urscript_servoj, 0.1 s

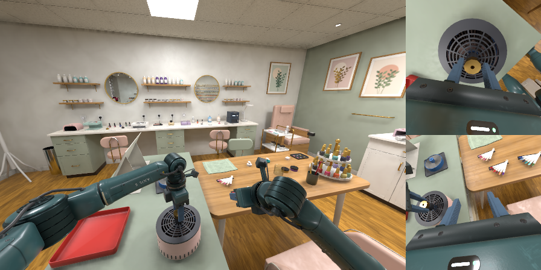R joints 44 32 -36 128 -153 96 41, 508 -142 227, 76 14 -63, 18 -98 0, 60. L joints 80 20 -78 76 -101 95 -7, 534 85 126, 0 -1 -100, -88 -48 0, 42. Torso joints 380. Base. Head -1 16. Camera 123 -2 555, 96 -1 -28, -2 -100 0
servoj([0.7603, 0.5563, -0.6223, 2.2276, -2.6728, 1.6671, 0.7195]) # right
rq_move(115) # right
servoj([1.3945, 0.3537, -1.3590, 1.3310, -1.7661, 1.6658, -0.1203]) # left
rq_move(158) # left
set_torso([0.380])
set_base([0.000, 0.000, 0.0000])
set_head([-0.0152, 0.2856])

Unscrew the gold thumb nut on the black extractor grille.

servoj([1.4095, 0.3574, -1.3854, 1.3272, -1.7430, 1.6503, -0.6187]) # left
